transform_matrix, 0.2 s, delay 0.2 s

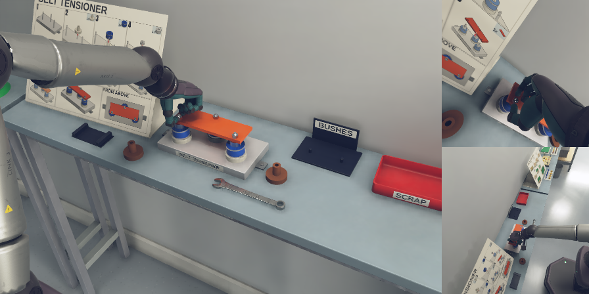R 619 77 955, -2 -1 -100, 100 4 -2, 9, tips 17 30 106, 18 65 108, 6 43 74, -10 40 66, -21 39 59. Base. Camera -100 -523 1641, 64 43 -64, 52 -85 -6
matrix: -0.036 0.999 -0.018 0.619 0.999 0.036 -0.006 0.077 -0.005 -0.018 -1.000 0.955; gripper: 0.009; thumb: 0.017 0.030 0.106; index: 0.018 0.065 0.108; middle: 0.006 0.043 0.074; ring: -0.010 0.040 0.066; little: -0.021 0.039 0.059
base: 0.000 0.000 0.000

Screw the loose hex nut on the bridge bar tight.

matrix: -0.739 0.674 -0.003 0.621 0.674 0.739 -0.001 0.077 0.002 -0.003 -1.000 0.960; index: 0.017 0.065 0.108; middle: 0.006 0.043 0.073; ring: -0.010 0.040 0.065; little: -0.021 0.039 0.060
